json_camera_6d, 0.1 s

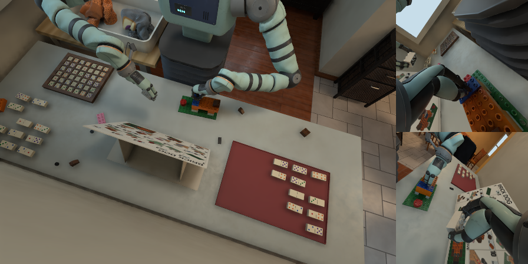R -196 -155 770, -1 33 95, 78 59 -20, 42, tips 13 11 104, 18 65 105, 4 66 105. L 2 -158 905, -7 39 92, 98 21 -2, 0, tips 11 -37 103, 19 -39 104, 4 -40 104. Base. Camera 1597, 6 -39 -92
{"right": {"position": [-0.196, -0.155, 0.770], "rotation": [0.622, -0.739, 0.260, 0.783, 0.590, -0.196], "gripper": 0.042, "thumb": [0.013, 0.011, 0.104], "index": [0.018, 0.065, 0.105], "middle": [0.004, 0.066, 0.105]}, "left": {"position": [0.002, -0.158, 0.905], "rotation": [0.201, -0.897, 0.393, 0.977, 0.211, -0.020], "gripper": 0.000, "thumb": [0.011, -0.037, 0.103], "index": [0.019, -0.039, 0.104], "middle": [0.004, -0.040, 0.104]}, "base": [0.000, 0.000, 0.000]}

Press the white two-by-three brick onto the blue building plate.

{"right": {"position": [-0.196, -0.155, 0.770], "rotation": [0.622, -0.739, 0.260, 0.783, 0.591, -0.195], "gripper": 0.028, "thumb": [0.013, 0.028, 0.101], "index": [0.018, 0.055, 0.104], "middle": [0.004, 0.059, 0.104]}, "left": {"position": [0.003, -0.158, 0.906], "rotation": [0.202, -0.898, 0.392, 0.978, 0.209, -0.024], "gripper": 0.000, "thumb": [0.014, -0.047, 0.099], "index": [0.017, -0.033, 0.101], "middle": [0.004, -0.037, 0.103]}, "base": [0.000, 0.000, 0.000]}
